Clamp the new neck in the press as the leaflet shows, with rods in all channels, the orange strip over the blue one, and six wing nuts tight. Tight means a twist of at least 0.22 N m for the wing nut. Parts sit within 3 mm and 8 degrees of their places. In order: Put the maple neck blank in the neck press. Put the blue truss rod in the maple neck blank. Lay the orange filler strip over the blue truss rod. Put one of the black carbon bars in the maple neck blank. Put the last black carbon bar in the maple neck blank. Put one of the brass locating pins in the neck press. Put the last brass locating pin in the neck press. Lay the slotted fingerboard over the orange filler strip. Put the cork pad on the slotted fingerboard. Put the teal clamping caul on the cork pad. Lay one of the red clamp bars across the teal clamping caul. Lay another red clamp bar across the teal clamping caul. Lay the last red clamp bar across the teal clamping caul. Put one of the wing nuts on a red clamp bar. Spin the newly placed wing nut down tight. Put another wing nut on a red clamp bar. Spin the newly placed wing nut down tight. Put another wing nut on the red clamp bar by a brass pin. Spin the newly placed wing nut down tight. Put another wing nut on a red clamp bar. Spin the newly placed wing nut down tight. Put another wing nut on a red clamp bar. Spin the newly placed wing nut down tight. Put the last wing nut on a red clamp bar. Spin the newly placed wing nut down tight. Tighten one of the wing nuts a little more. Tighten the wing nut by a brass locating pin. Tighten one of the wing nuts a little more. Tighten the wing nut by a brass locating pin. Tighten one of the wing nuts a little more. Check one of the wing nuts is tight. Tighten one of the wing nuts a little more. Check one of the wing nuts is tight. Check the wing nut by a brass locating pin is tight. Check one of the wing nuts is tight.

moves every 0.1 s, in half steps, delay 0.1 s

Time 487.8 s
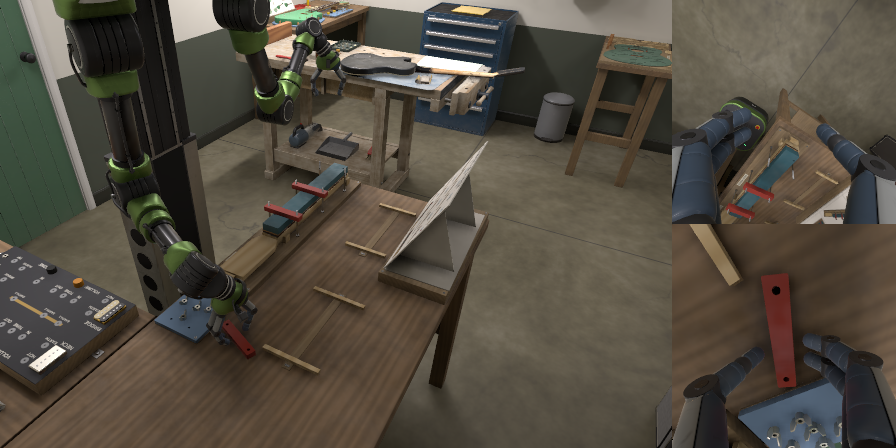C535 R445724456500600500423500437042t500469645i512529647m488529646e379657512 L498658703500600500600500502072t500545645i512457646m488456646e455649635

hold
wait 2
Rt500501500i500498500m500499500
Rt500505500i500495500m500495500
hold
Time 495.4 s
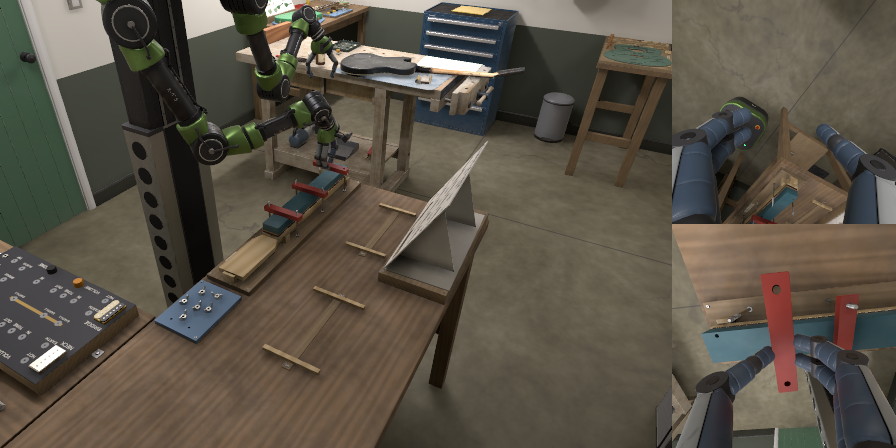C535 R499691621500600500452500413018t500482644i512517646m488517646e413651569 L490658760500600500600500502072t500545645i512457646m488456646e447649688

B484521500
B492511500
hold
hold
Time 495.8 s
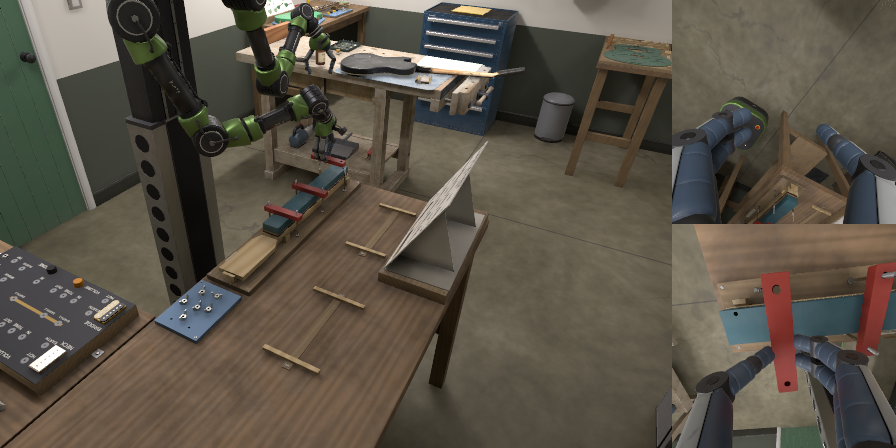C535 R497691632500600500452500412018t500482644i512517646m488517646e411651581 L488658770500600500600500502072t500545645i512457646m488456646e445649700

hold
hold
hold
hold
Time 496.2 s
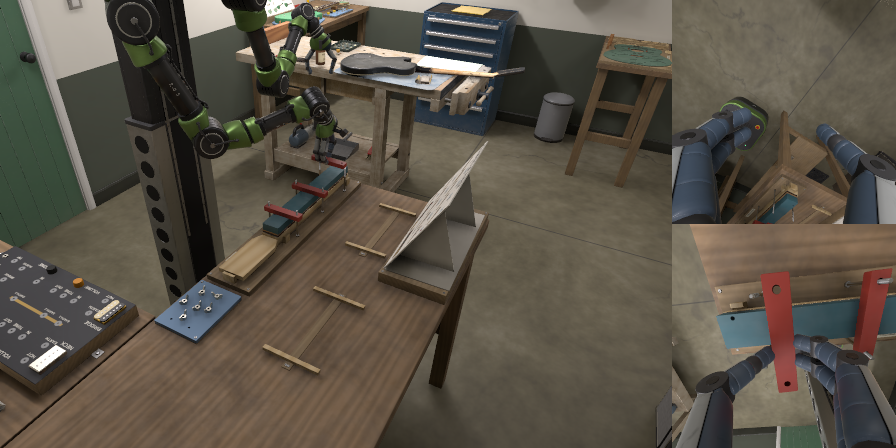C535 R498691630500600500452500413018t500482644i512517646m488517646e411651581 L489658768500600501600500502072t500545645i512457646m488456646e446649700

hold
hold
hold
hold
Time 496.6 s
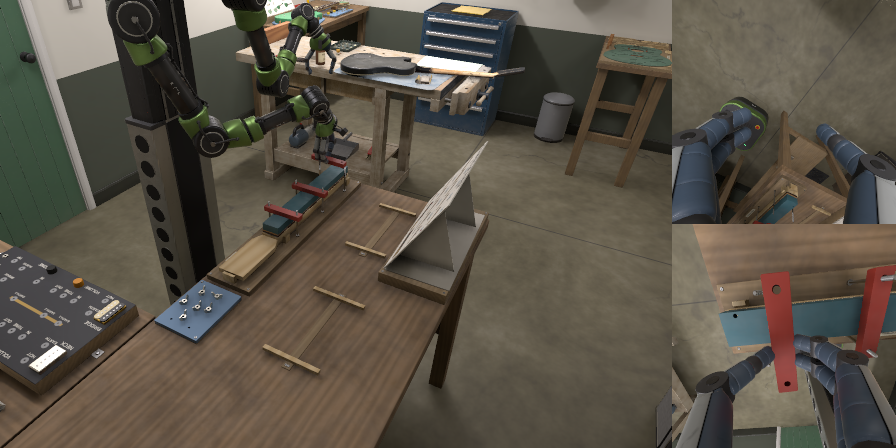C535 R498691631500600500452500412018t500482644i512517646m488517646e411651581 L489658769500600500600500502072t500545645i512457646m488456646e446649701

hold
hold
R498498502
R502502511
